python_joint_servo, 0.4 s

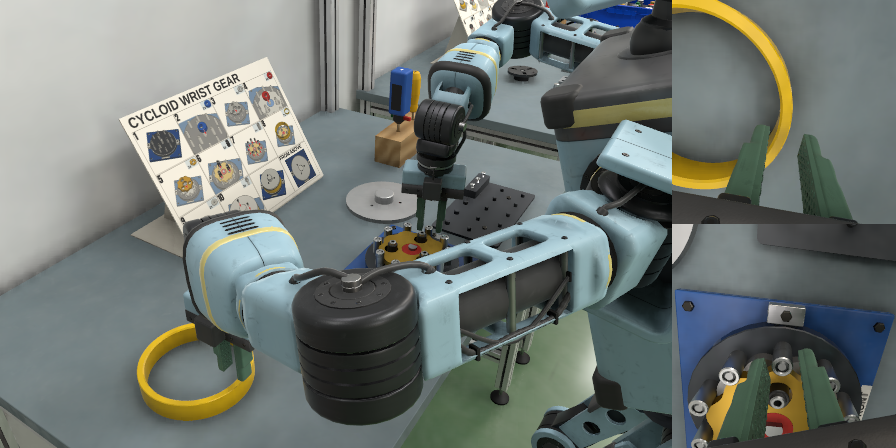R joints 118 20 -110 113 -91 72 -18, 388 -47 66, 0 0 -100, -94 -34 0, 24. L joints 120 70 -113 101 -90 75 -60, 459 431 66, 0 0 -100, -100 0 0, 24. Torso joints 456. Base. Camera 12 855 688, 46 -70 -54, -84 -54 0
right.servo_j([2.051, 0.347, -1.916, 1.973, -1.582, 1.248, -0.307])
right.gripper.move(0.024)
left.servo_j([2.089, 1.222, -1.976, 1.765, -1.567, 1.307, -1.041])
left.gripper.move(0.024)
torso.move(0.456)
base.move(0.000, 0.000, 0.000)

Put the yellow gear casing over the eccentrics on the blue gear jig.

right.servo_j([2.087, 0.390, -1.894, 1.945, -1.524, 1.275, -0.562])
left.servo_j([2.082, 1.219, -1.978, 1.760, -1.567, 1.302, -1.042])
torso.move(0.457)
